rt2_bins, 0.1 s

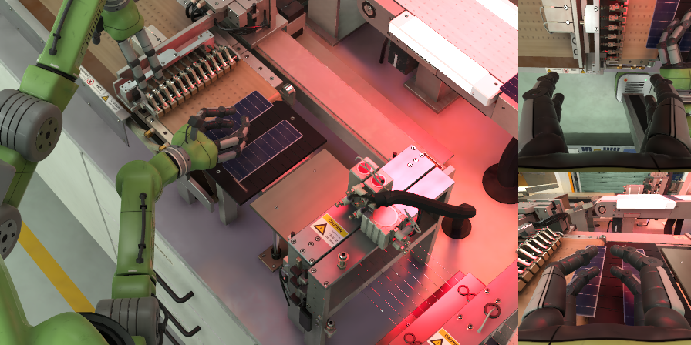R 623 216 234, 96 12 -26, 12 -99 1, 16, tips 18 -16 146, 18 16 146, -18 16 147, -18 -16 147. L 517 397 357, 0 0 -100, 0 -100 0, 126, tips 18 74 147, 18 -74 147, -18 -74 147, -18 74 147. Camera 34 -581 1592, 34 42 -84, 76 -65 -2

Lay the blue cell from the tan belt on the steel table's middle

0 130 133 128 128 131 129 222 128 128 128 128 128 128 128 128 128 128 128 128 128 128 128 128 128 128 0 128 128 128 128 128 128 128 128 128 128 128 128
